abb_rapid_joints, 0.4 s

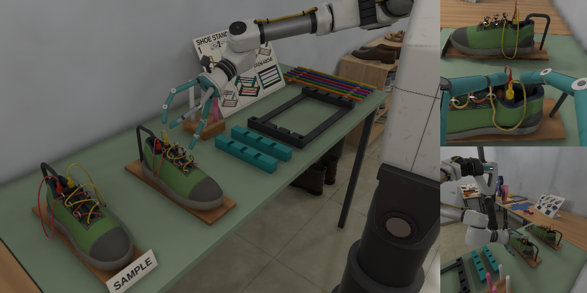R joints 58 54 -77 94 132 -40 38, 582 -77 967, 16 88 -45, 87 -34 -36, 97, tips 0 -15 199, 13 8 199, -116 67 179. Torso joints 476. Camera -10 487 1419, 51 -67 -54, -80 -61 1
MoveAbsJ [58.3,54.1,-76.9,94.4,132.4,-40.3,38.2], vmax, fine, tool0;
g_MoveTo 96.8;
Set_thumb [0.0,-14.9,199.1];
Set_index [13.2,8.1,199.1];
Set_middle [-116.0,67.4,179.5];
Set_torso [476.3];

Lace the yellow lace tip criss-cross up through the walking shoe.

MoveAbsJ [71.4,51.8,-87.1,98.6,116.9,-45.1,55.1], vmax, fine, tool0;
g_MoveTo 97.0;
Set_thumb [0.0,-14.3,199.1];
Set_index [13.7,8.5,199.0];
Set_middle [-116.6,67.1,180.3];
